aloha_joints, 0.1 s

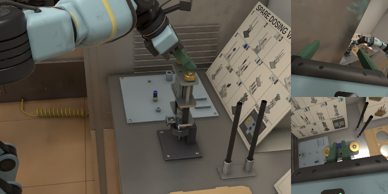R joints 127 70 -108 108 -118 63 59, 570 -421 244, 63 -14 -76, -21 -98 1, 12. L joints 64 117 -4 142 -40 17 1, 331 213 546, 70 -70 -14, -70 -71 7, 110. Torso joints 467. Base. Camera 210 -1063 646, 30 77 -56, 93 -35 2
[1.123, 2.039, -0.077, 2.484, -0.702, 0.298, 0.016, 1.00, 2.213, 1.220, -1.889, 1.894, -2.066, 1.102, 1.026, 0.11, 0.467, 0.000, 0.000, 0.000]

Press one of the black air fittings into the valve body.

[1.114, 2.042, -0.061, 2.480, -0.700, 0.298, 0.018, 1.00, 2.208, 1.212, -1.892, 1.878, -2.042, 1.105, 1.012, 0.00, 0.466, 0.000, 0.000, 0.000]
